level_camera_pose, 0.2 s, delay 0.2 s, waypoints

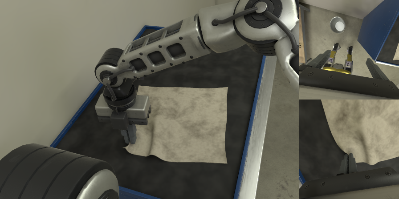R -110 535 466, -1 100 0, 98 1 -20, 3. L -73 358 84, 0 100 0, 37 0 93, 110. Camera 557, -8 66 74, 99 12 0
R472634367499600500598501480003 L482589271500600500537500593110

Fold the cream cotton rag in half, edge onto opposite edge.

R485616364488599500598512481005
